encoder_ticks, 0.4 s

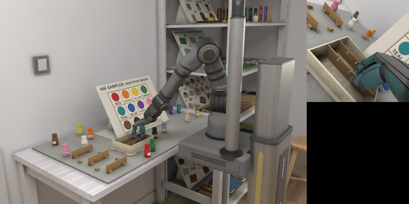R joints -96 24 -60 137 -39 -3 79, 377 215 45, -1 8 -100, 99 13 0, 0, tips 14 34 103, 19 47 104, 4 45 102. Torso joints 512. Base. Camera -504 1159 559, 62 -74 -25, -77 -64 -2
953,2315,1370,3605,1601,2014,2947,0,14,34,103,19,47,104,4,45,102,512,0,0,2048

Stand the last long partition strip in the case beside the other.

942,2297,1358,3607,1596,2029,2941,8,14,29,103,19,51,104,4,50,101,512,0,0,2048
